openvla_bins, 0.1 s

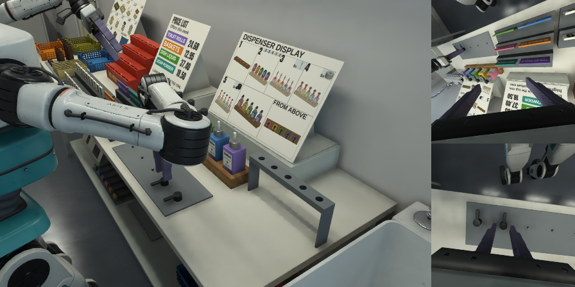R -149 81 990, 0 86 51, -53 -43 73, 38. L -355 -326 1245, 60 78 20, -32 0 95, 128. Base. Camera 1445, 0 -86 -51

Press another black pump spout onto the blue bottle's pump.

128 129 128 128 127 128 76 128 128 128 128 128 128 255 128 128 128
